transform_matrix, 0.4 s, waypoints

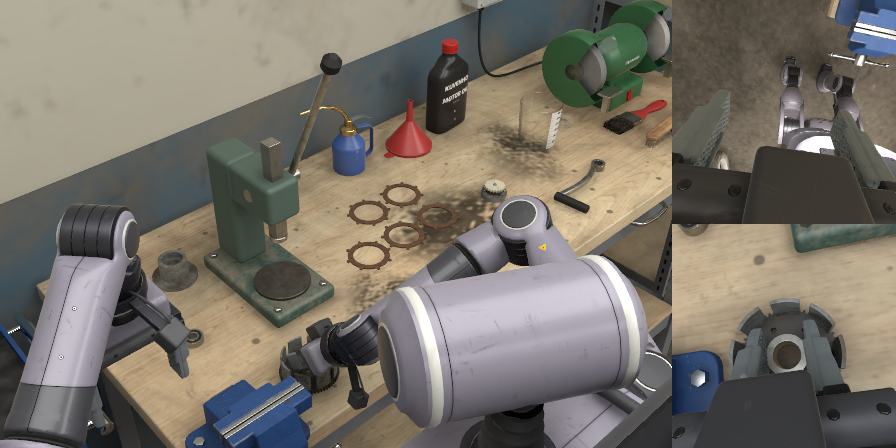R 551 -106 45, 71 0 -70, 0 -100 0, 35. L 377 251 375, 0 0 -100, 0 -100 0, 94. Camera -240 466 1049, 62 -51 -60, -65 -76 -3
right matrix: 0.699 -0.001 0.715 0.551 0.001 -1.000 -0.002 -0.106 0.715 0.002 -0.699 0.045; gripper: 0.035
left matrix: 1.000 0.000 -0.002 0.377 0.000 -1.000 -0.003 0.251 -0.002 0.003 -1.000 0.375; gripper: 0.094

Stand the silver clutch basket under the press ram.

right matrix: 0.693 -0.002 0.721 0.589 -0.001 -1.000 -0.002 -0.128 0.721 0.000 -0.693 0.095; gripper: 0.023
left matrix: 1.000 0.000 -0.001 0.376 0.000 -1.000 -0.003 0.251 -0.001 0.003 -1.000 0.375
